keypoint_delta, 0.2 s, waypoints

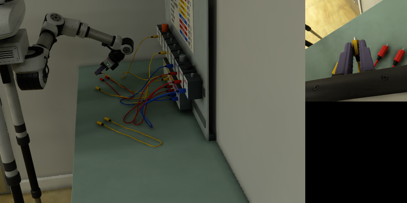R -331 798 2054, -74 64 20, 26 0 97, 13. Base. Camera 871, -3 43 90, 100 6 0

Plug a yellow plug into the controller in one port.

R500500500503500513496500488 B500500500
